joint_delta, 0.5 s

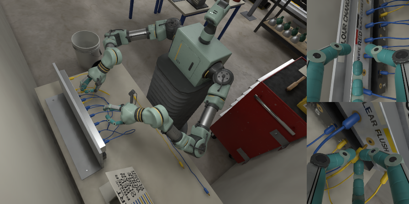R joints 66 31 -58 108 74 -114 156, 635 -154 197, 68 0 -73, 36 -87 34, 10, tips 0 -13 146, 10 6 145, -12 9 147. L joints 60 33 -36 106 92 -82 93, 610 73 295, 53 -69 -50, -85 -42 -32, 27, tips 0 22 146, 19 -10 147, -18 -11 146. Torso joints 361. Base. Camera 786 430 1018, -44 -35 -83, -81 55 20

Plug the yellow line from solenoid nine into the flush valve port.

R506492503474501510481490t500502499i500500500m503497499 L500500500500500500500501t500500500i500500500m500500500 B500500500
